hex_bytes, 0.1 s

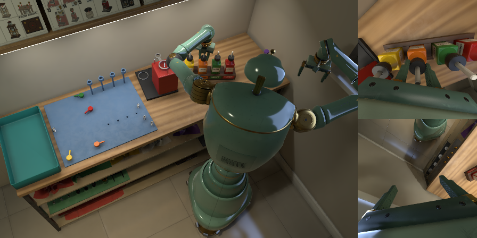R 744 1266 1124, 0 100 0, -95 0 32, 110. L 217 1486 1456, 0 100 -1, 95 0 -31, 38. Base. Camera 2451, 3 83 55, 100 -4 0

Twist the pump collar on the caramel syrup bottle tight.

8008008008008008000008067FF8057FE7FD98EB9B800800800
